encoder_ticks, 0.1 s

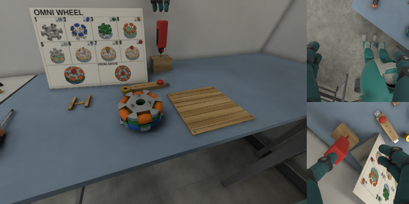R joints 92 80 -72 72 -80 97 83, 507 -454 269, 0 0 -100, -35 94 0, 73, tips 0 -46 146, 12 44 147, -12 44 147. L joints 128 79 -78 102 -54 109 -33, 362 239 451, 0 0 -100, 0 -100 0, 126, tips 0 75 145, 12 -74 147, -12 -74 147. Torso joints 482. Base. Head -46 41. Camera 167 -60 246, 53 -54 -65, -71 -70 0
3090,2957,1224,2867,1142,3151,2988,73,0,-46,146,12,44,147,-12,44,147,3500,2944,1157,3209,1435,3286,1670,126,0,75,145,12,-74,147,-12,-74,147,482,0,0,2048,1530,2511

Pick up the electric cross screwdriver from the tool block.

3090,2933,1227,2799,1128,3160,2817,73,0,-46,146,12,44,147,-12,44,147,3500,2943,1157,3209,1435,3286,1670,126,0,75,145,12,-74,147,-12,-74,147,482,0,0,2048,1531,2509
